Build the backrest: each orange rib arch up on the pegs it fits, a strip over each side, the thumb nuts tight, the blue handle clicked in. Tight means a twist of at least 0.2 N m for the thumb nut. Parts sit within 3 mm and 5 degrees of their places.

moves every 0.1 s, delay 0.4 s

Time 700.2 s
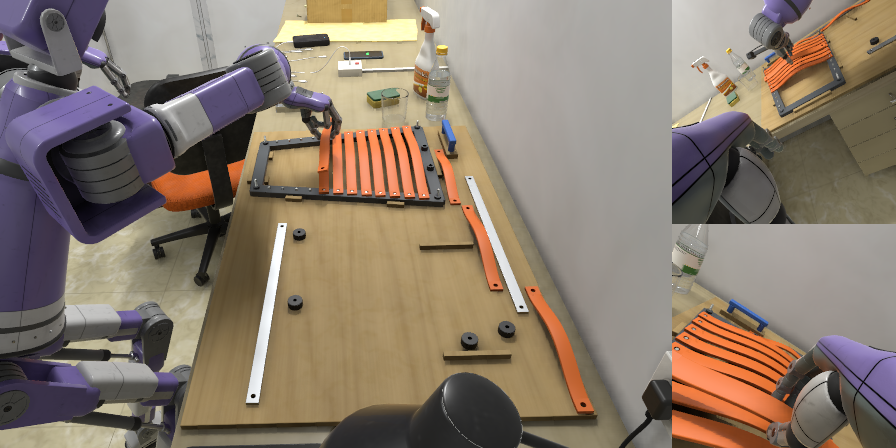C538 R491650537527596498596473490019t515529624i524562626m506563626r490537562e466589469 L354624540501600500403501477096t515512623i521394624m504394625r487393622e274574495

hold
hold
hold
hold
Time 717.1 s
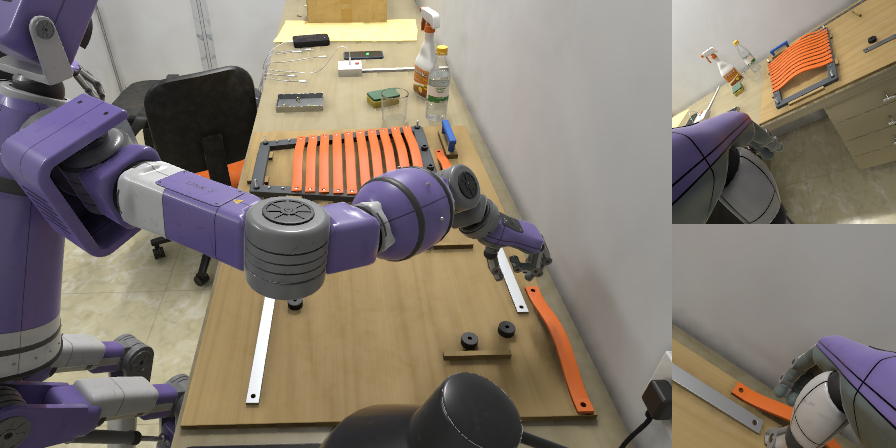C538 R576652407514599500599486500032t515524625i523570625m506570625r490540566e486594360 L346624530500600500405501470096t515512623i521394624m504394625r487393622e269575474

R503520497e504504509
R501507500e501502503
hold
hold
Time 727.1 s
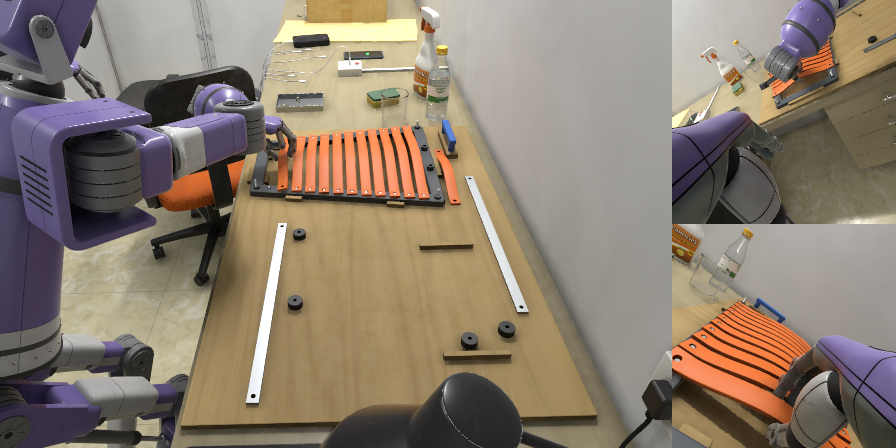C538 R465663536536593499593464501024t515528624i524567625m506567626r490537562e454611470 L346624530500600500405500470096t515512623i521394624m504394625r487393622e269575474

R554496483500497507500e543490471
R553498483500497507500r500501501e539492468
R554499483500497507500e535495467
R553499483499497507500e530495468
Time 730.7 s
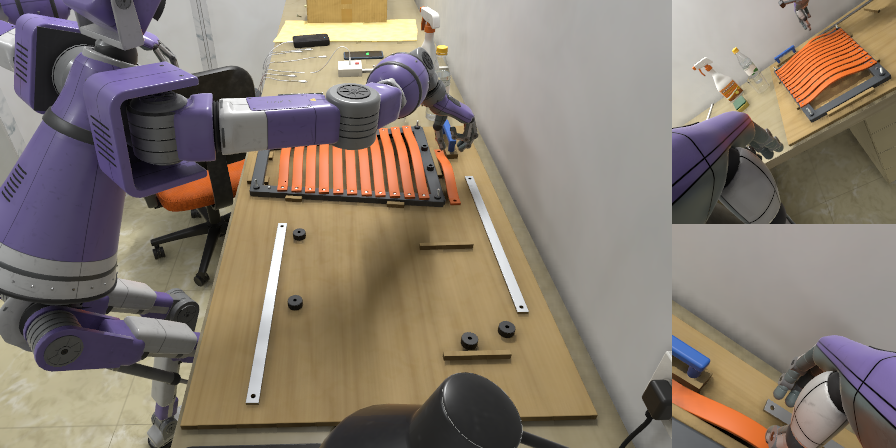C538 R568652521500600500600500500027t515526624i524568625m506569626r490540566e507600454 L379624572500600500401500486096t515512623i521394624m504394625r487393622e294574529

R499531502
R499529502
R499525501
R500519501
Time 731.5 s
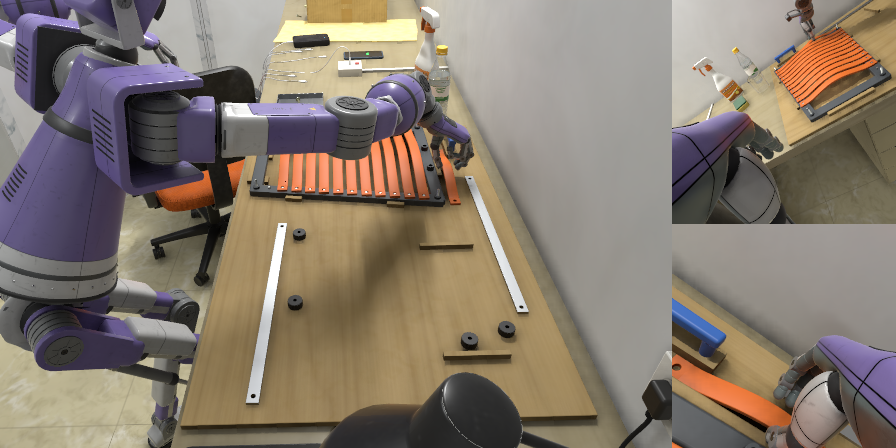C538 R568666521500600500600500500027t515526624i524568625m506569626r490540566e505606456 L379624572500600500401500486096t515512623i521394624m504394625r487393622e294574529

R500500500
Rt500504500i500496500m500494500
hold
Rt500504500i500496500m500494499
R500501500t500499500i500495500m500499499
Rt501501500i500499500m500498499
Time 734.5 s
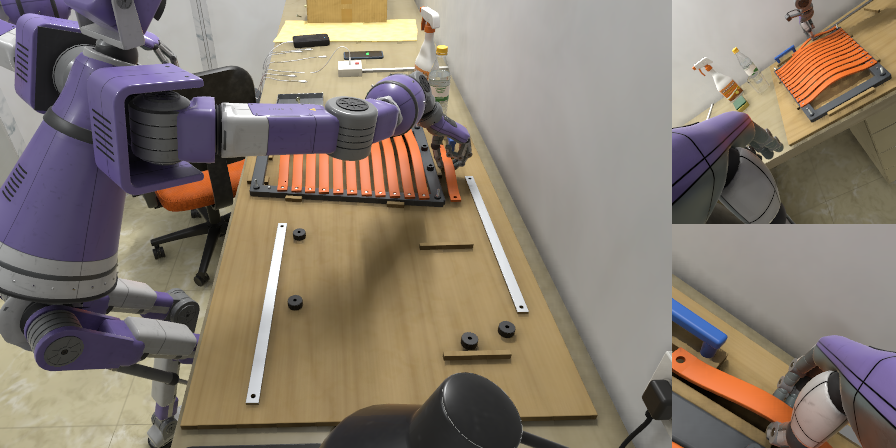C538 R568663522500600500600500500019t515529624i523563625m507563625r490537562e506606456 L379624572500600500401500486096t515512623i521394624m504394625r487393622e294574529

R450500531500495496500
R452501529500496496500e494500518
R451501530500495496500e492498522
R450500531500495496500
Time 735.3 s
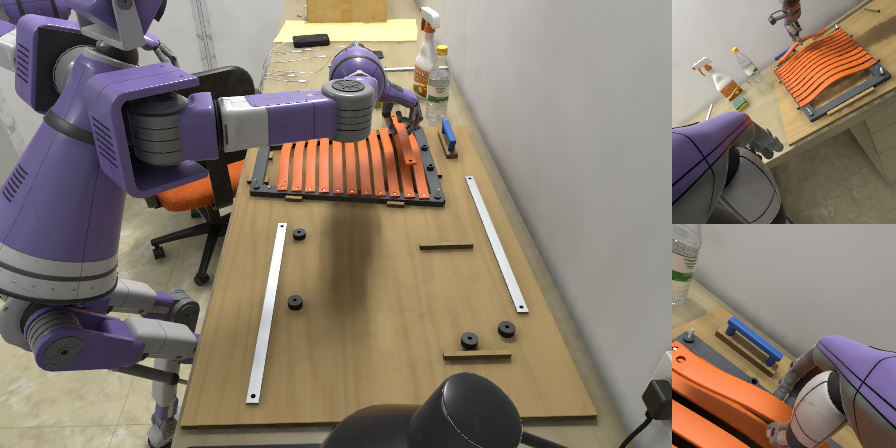C538 R537650541510600501599490510019t515529624i523563625m507563625r490537562e504600462 L379624572500600500401500486096t515512623i521394624m504394625r487393622e294575529

R476500515500498498500e489499517
R492500505
hold
hold
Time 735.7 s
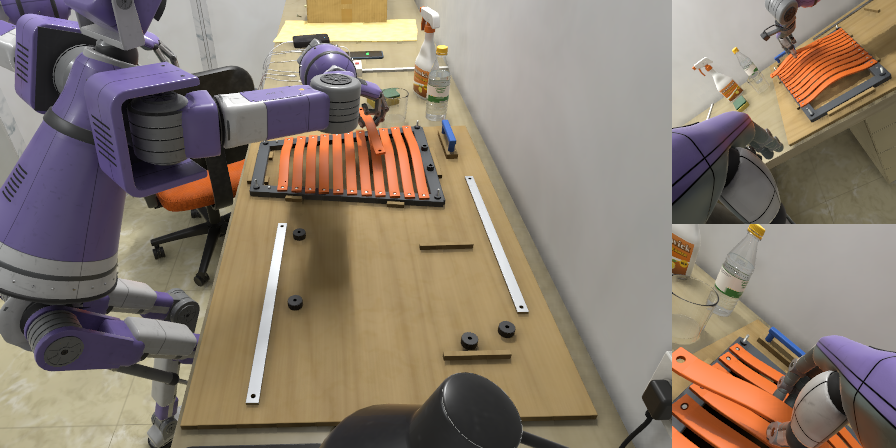C538 R518650553515599502597485517019t515529624i523563625m507563625r490537562e499602473 L379624572500600500401500486096t515512623i521394624m504394625r487393622e294575529

B499500500
B493503495
B482507485
B468514474
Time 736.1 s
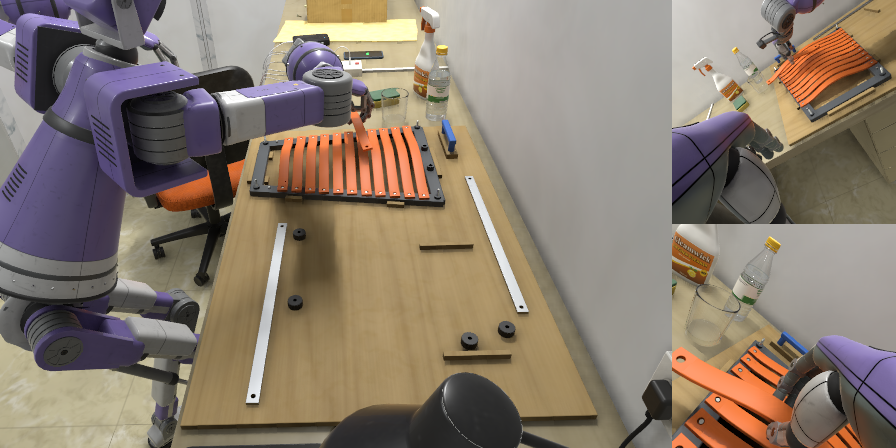C538 R512650557517599503597483518019t515529624i523563625m507563625r490537562e496601477 L379624572500600500401500486096t515512623i521394624m504394625r487393622e294574529

B457519466
B448523459
B443526454
B441527451
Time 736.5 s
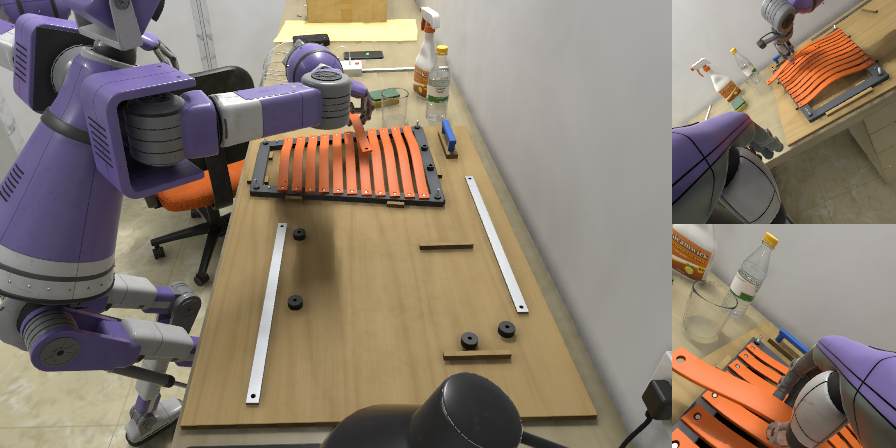C538 R512651556516599502597484517019t515529624i523563625m507563625r490537562e493601474 L379624572500600500401500487096t515512623i521394624m504394625r487393622e293574530

B442527452
B447524456
B455521463
B464516471
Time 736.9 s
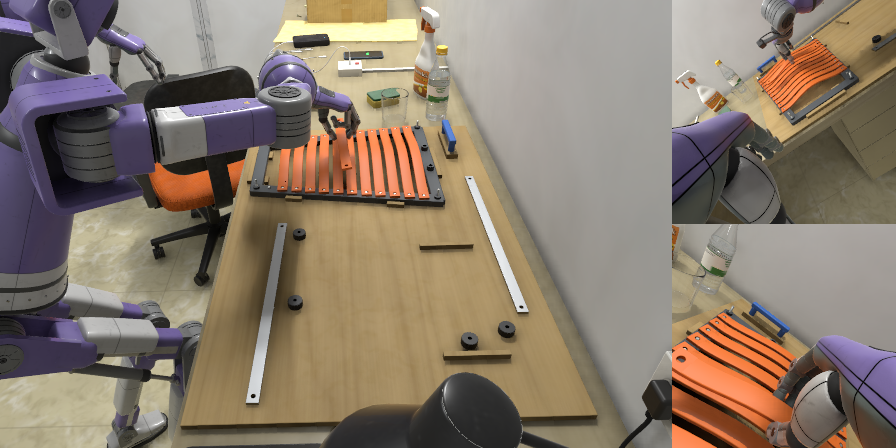C538 R502650536516599501598484508019t515529624i523563625m507563625r490537562e474601456 L372624565500600500400500497096t515512623i521394624m504394625r487393622e281574533

B478510482
R502501501 B491504492
hold
hold
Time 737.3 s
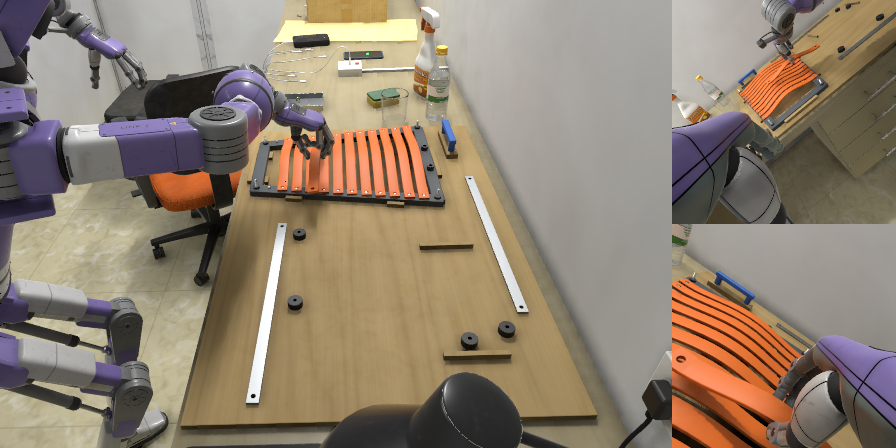C538 R486650510517599499598483493019t515529624i523563625m507563625r490537562e450601437 L361624558500600500401500511096t515512623i521394624m504394625r487393622e268574538

hold
hold
hold
hold
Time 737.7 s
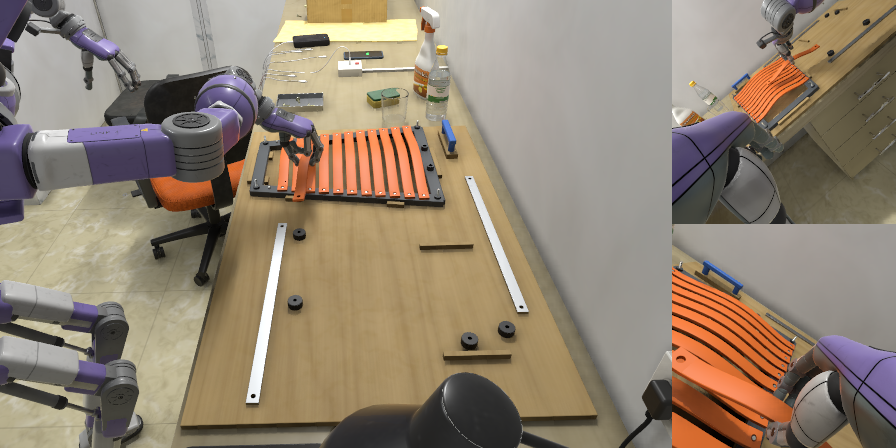C538 R482650505517599498598483490019t515529624i523563625m507563625r490537562e443601433 L358624557501600500401501515096t515512623i521394624m504394625r487393622e265574540

hold
R487500514500499499500
R473500528500497497500
R463500538500496496500
R461500539500495496500e483500536
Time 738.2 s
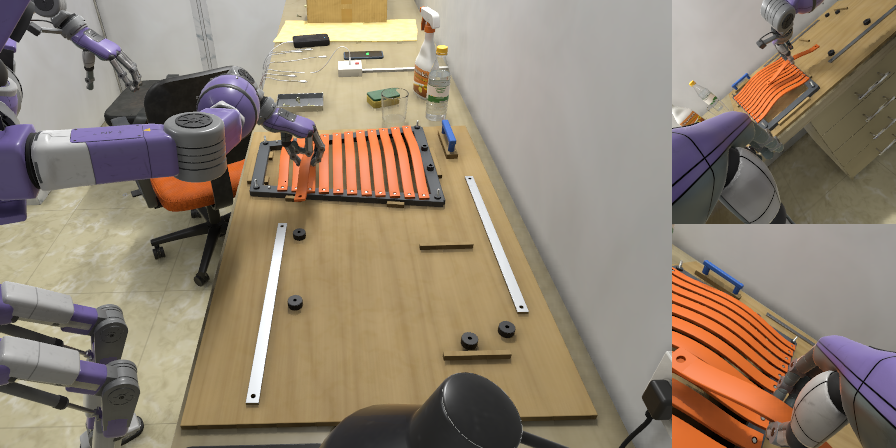C538 R482650505516599498598483490019t515529624i523563625m507563625r490537562e443601433 L359624557500600500401500515096t515512623i521394624m504394625r487393622e265574540

R460500540500495496500e480499536
R461501540500495496500e476502539
R464508538500496496500e474506535
R472514533500496497500
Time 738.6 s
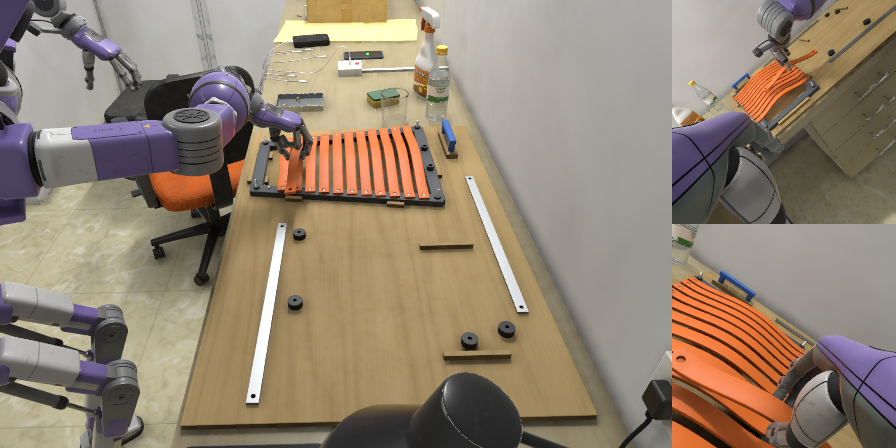C538 R473650514520598498598480493019t515529624i523563625m507563625r490537562e440603441 L359624557500600500401500515096t515512623i521394624m504394625r487393622e265574540

R486523521e481518517
R501526508e489522506
R505520500
hold
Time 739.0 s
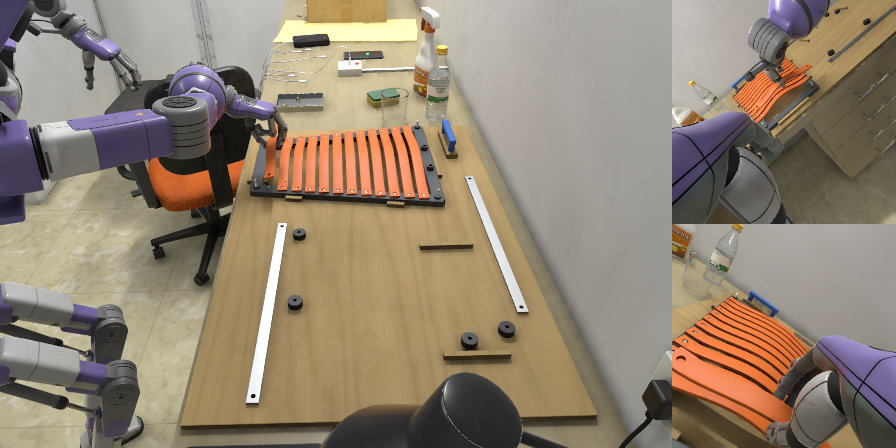C538 R458651531525597500597475499019t515529624i523563625m507563625r490537562e431603456 L359624557500600500401500515096t515512623i521394624m504394625r487393622e265574540

hold
hold
R502501499499500499500
R503502499499500498500
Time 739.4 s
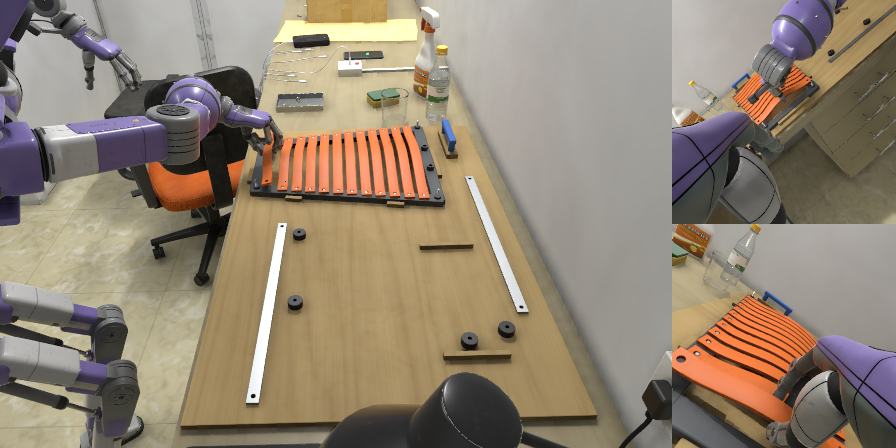C538 R456660536526597500596474502019t515529624i523563625m507563625r490537562e425610461 L359624557500600500401500515096t515512623i521394624m504394625r487393622e265574540

R502502499
R500502500
R500502499
R500503500
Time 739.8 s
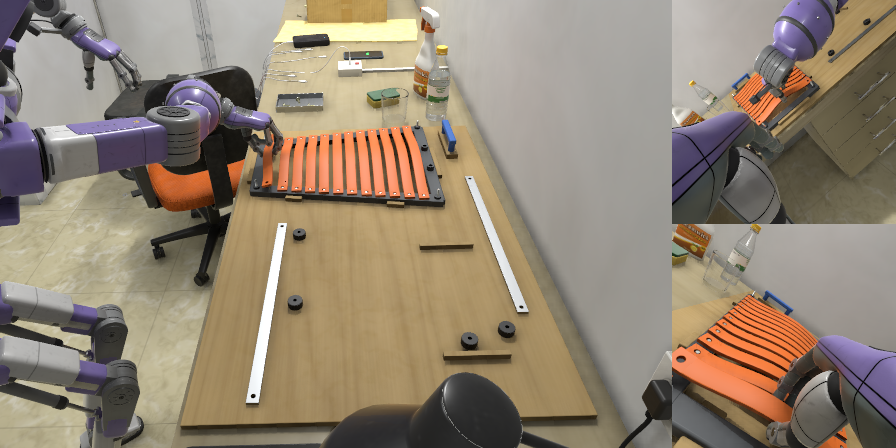C538 R456661536527596500596473502019t515529624i523563625m507563625r490537562e425610461 L359624557500600500401500515096t515512623i521394624m504394625r487393622e265574540

R500504500
R499504500
R500503500e498506500
R500501500
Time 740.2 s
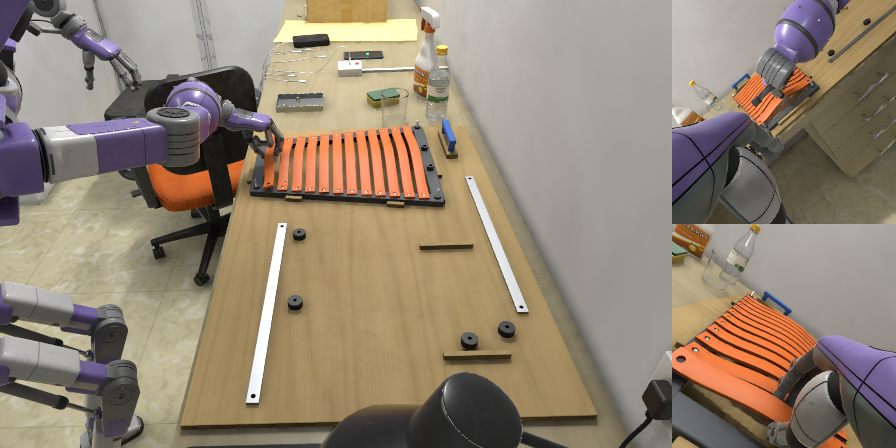C538 R456662536528596499596472502019t515529624i523563625m507563625r490537562e425611461 L359624557500600500401500515096t515512623i521394624m504394625r487393622e265574540

hold
hold
Rt501509498i499496499m500494498r500499501
Rt500503499i500499499m500498499r500499500
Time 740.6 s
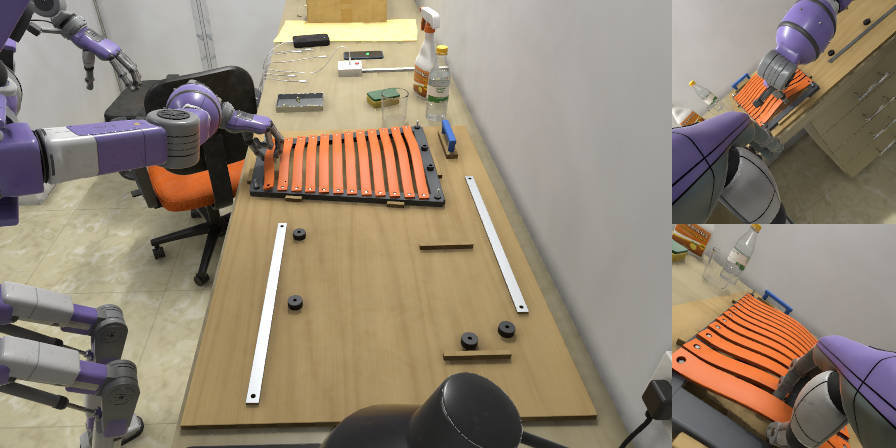C538 R456663535528596499596472502019t515529624i523563625m507563625r490537562e425612461 L359624557500600500401500515096t515512623i521394624m504394625r487393622e265574540

Rt500499500i500501500m500501500r500501500
Rt500499500i500501500r500501499
R500498500t500498500i500502500m500502500
R500492500t500498500i500503500m500502500
R500476500t500495500i500506500m500507500r500500501
R500464500r500501503
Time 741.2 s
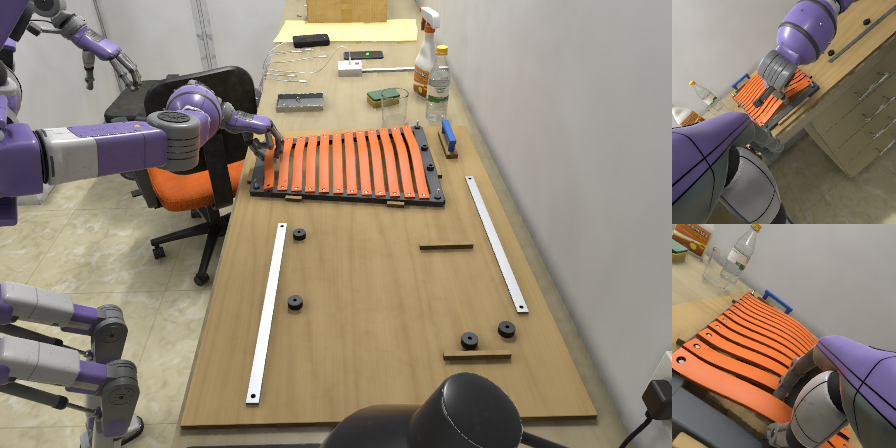C538 R456663535528596499596472502021t515528624i523564625m507563626r490536562e424613460 L359624557500600500401500515096t515512623i521394624m504394625r487393622e265574540

R500471500m499505500r500502503
Rr500502503
R500499500499500500500
Ri501501501
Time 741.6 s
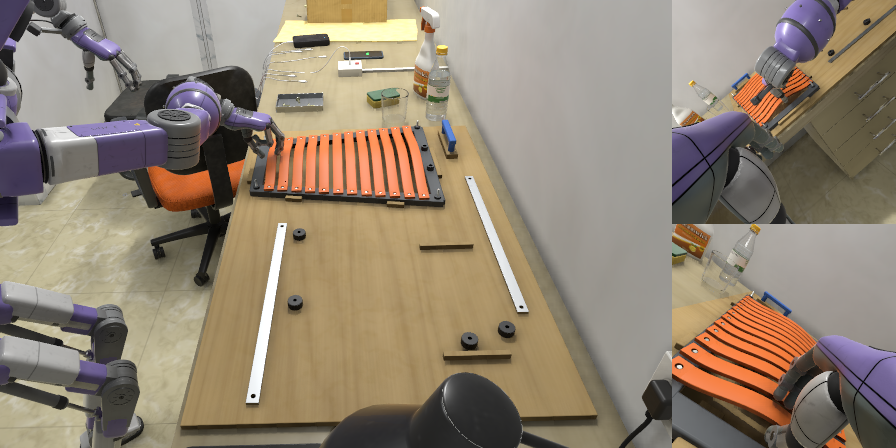C538 R456659536528596499596472502028t515525624i523568625m507567626r490537562e425611460 L359624557500600500401500515096t515512623i521394624m504394625r487393622e265574540

Rr500501501
hold
Rt500496501i499505501m500496498
Rt500486502i497516502m499483486
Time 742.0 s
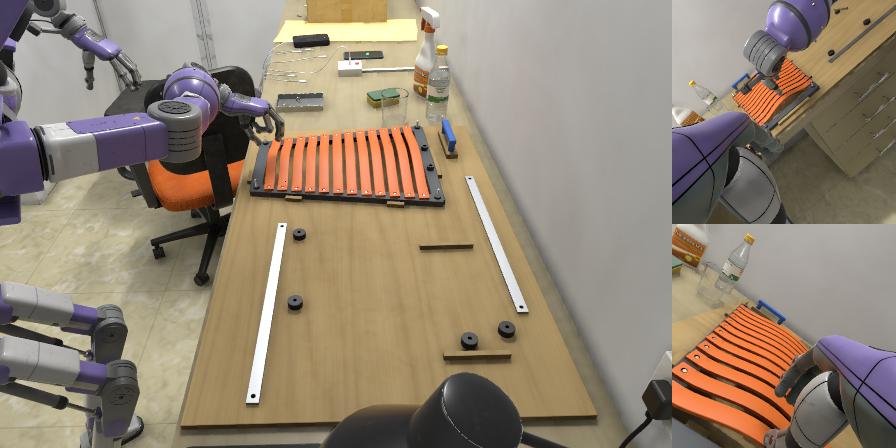C538 R456652536528596499596472502035t515522624i523571625m506572626r490539565e426608460 L359624557500600500401500515096t515512623i521394624m504394625r487393622e265574540

Rt500475500i494524500m499473469
Rt500473498i493524497m500478461
Rt500480497i494517496m501490470
Rm501498481
hold
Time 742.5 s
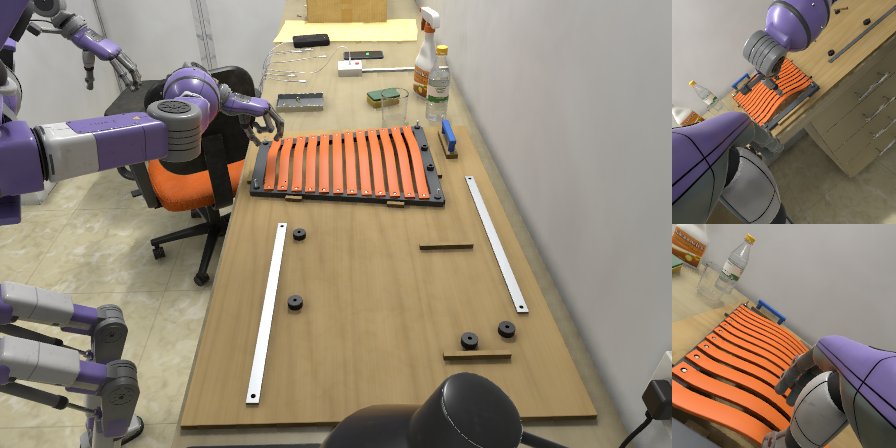C538 R456652536528596499596472502041t515516626i523579627m506565621r490540566e426608460 L359624557500600500401500515096t515512623i521394624m504394625r487393622e265574540

Rm500500495
hold
hold
hold
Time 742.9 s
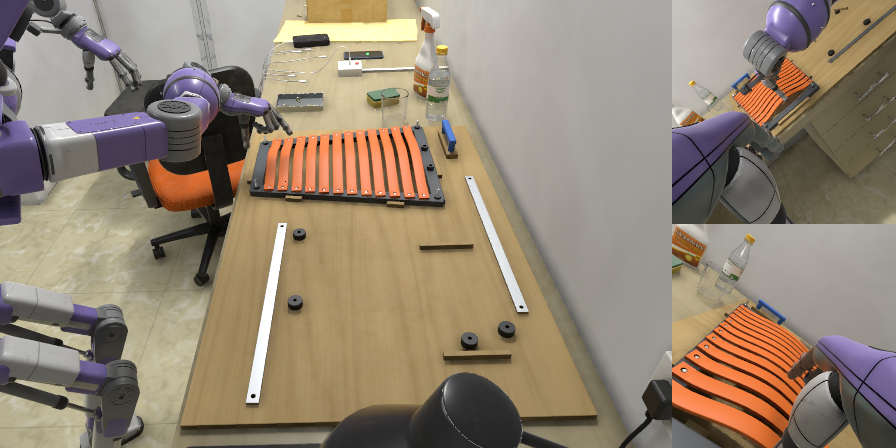C538 R456652536528596499596472502069t515490624i516604624m506543581r490540566e426608460 L359624557500600500401500515096t515512623i521394624m504394625r487393622e265574540

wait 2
R503500480500501501500t500501500i500496501e516498481
R505500459500501503500t500506502i500488502
R508500445500501504500t500511501i500483497
R507500442500500505500t500514500i500486494
R507500441500500505500t500511498i500489487e526502444
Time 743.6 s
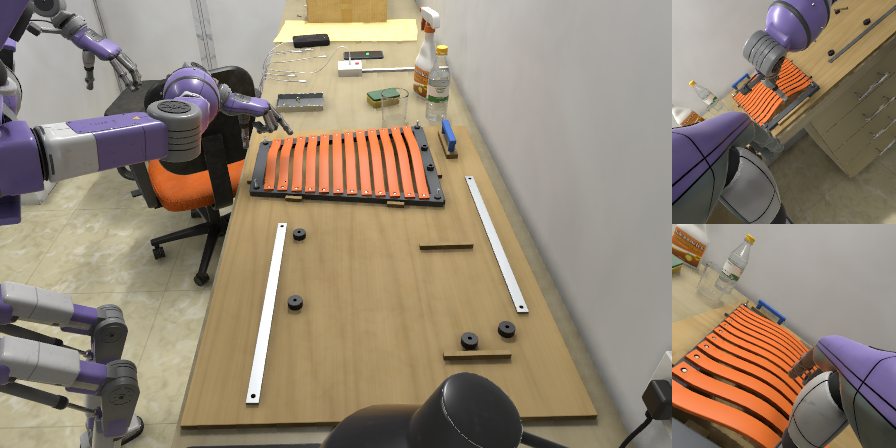C538 R456652536528596499596472502071t515488623i515605624m506543574r490540566e426608460 L359624557500600500401500515096t515512623i521394624m504394625r487393622e265574540

R507500440500501505500t500509493i501489486e522499443
R507500439499501504500t501511486i502490490e517499443
R507501439499501504500t501510485i502490496e512500441
R507500441500501505500t501511489i500498499e507500441
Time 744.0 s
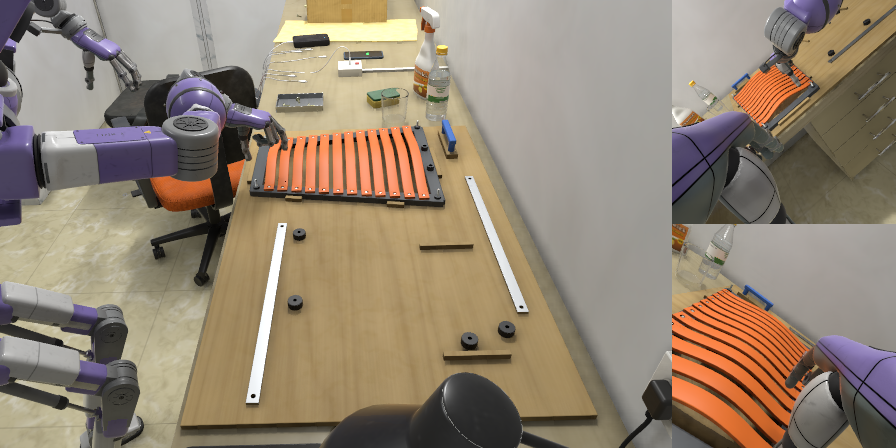C538 R458652516524597499597476501051t515499625i515587622m506543574r490540566e438609442 L359624557501600500401501515096t515512623i521394624m504394625r487393622e265575540

R507500440500501505500t501510495i500496500e503497439
R507500440499501505500t499500500i500497499r500500499e499494438
R507500441499501504500t500499500i500498500
R507500442500501504500t500502500
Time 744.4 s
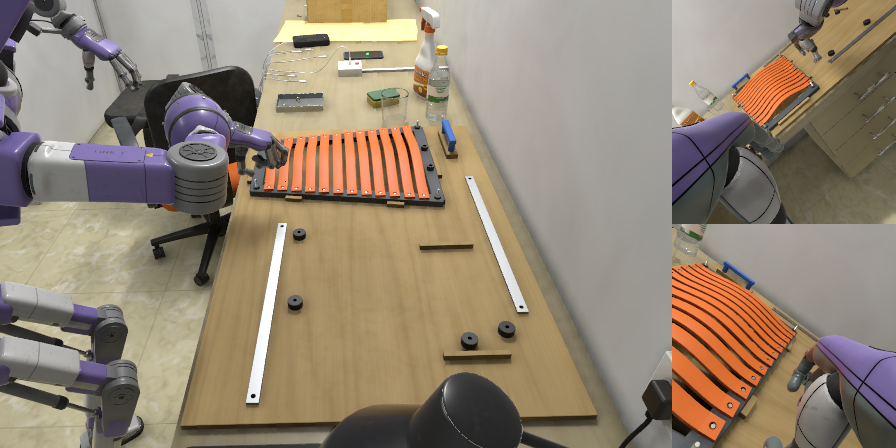C538 R460652492519598499598481501029t516514611i517573608m506543574r490540566e445609419 L359624557501600500401501515096t515512623i521394624m504394625r487393622e265574540

R507500440500500505500
R507500441500500505500t501504499r500500501e476488439
R507500441500501504500t500502499i500497499r499500500e471486440
R507500441500501504500t500501500i500499500e466484443
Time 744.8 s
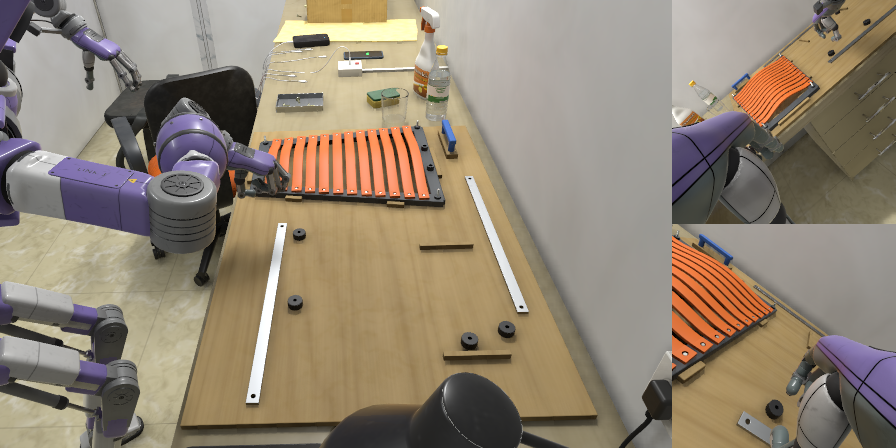C538 R463652467512599499599488499022t516519607i517569607m506543574r490540566e445607393 L359624557501600500401501515096t515512623i521394624m504394625r487393622e265575540

R506502442500501504500i500501500
R506514451500501504500i500501500
R505528463500500503500
R503536480
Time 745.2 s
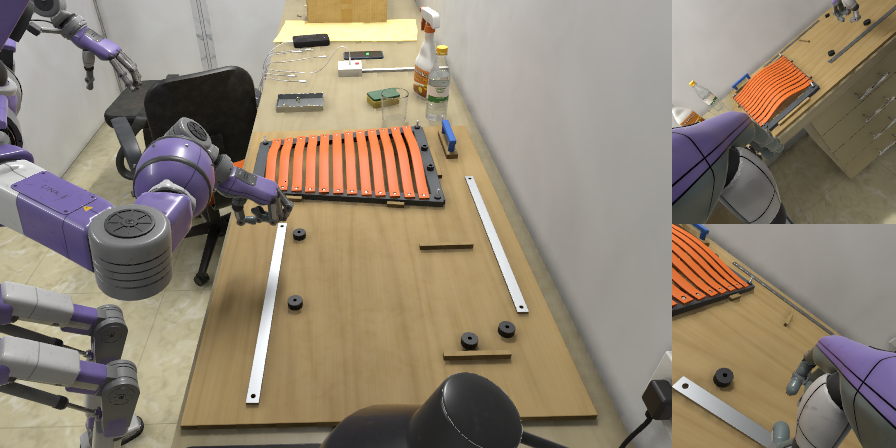C538 R465652443506600500600494499018t517524606i517569608m506543574r490540566e435603367 L359624557501600500401501515096t515512623i521394624m504394625r487393622e265574540

R501534492
R500522499
hold
R500501501
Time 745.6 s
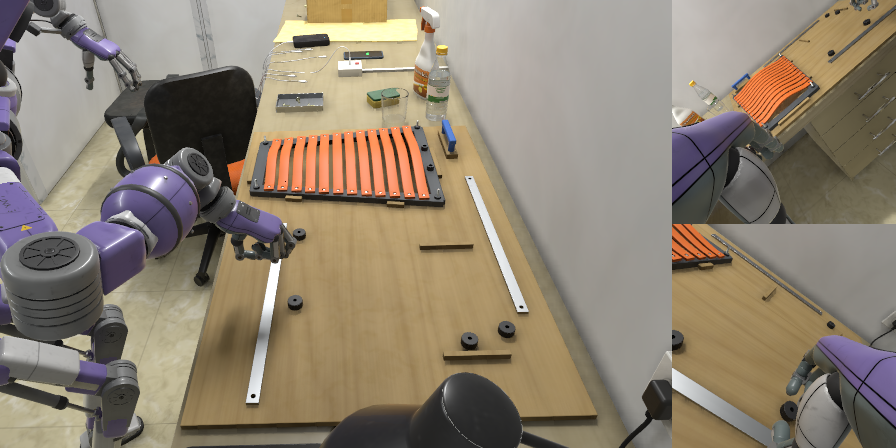C538 R467656424501600500600499498017t516524607i517569608m506543574r489540566e421599351 L359624557501600500401501515096t515512623i521394624m504394625r487393622e265575540

hold
hold
hold
R500510499
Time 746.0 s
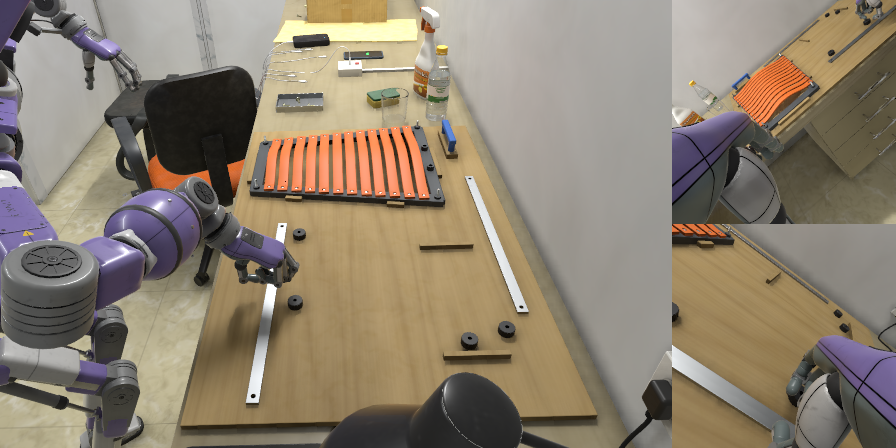C538 R467667421501600500600499498017t516524607i517569607m506543574r489540566e420601350 L359624557500600500401500515096t515512623i521394624m504394625r487393622e265575540

R500520498500501501500
R500523498
R501517499
R500510500
hold
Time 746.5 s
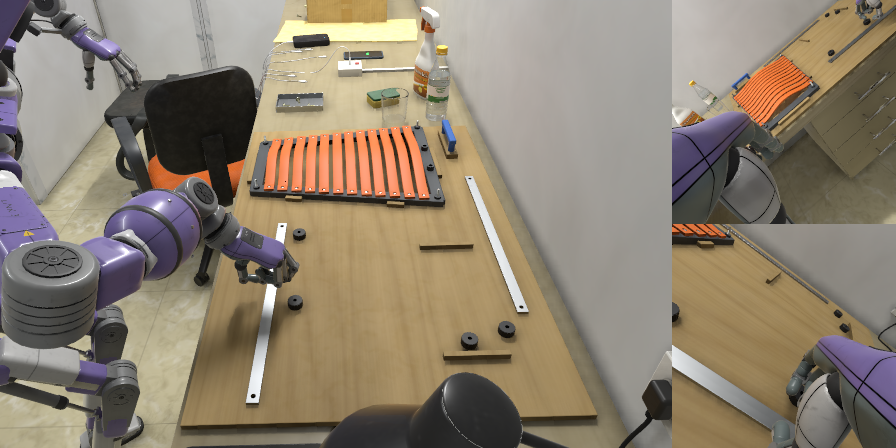C538 R467668421501600500600499498017t516524607i517569607m506543574r489540566e420602350 L359624557500600500401500515096t515512623i521394624m504394625r487393622e265574540

hold
hold
R500500499t501505499i500495500
hold
